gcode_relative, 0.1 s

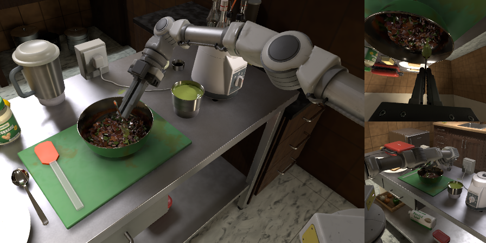R 373 549 141, -70 40 -59, -50 -87 0, 6. Camera -145 390 621, 72 1 -69, 6 -100 5

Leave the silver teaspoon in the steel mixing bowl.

G91 G1 X-2.3 Y3.7 Z-0.6 A-1.4 B-2.1 C0.0 S0.4
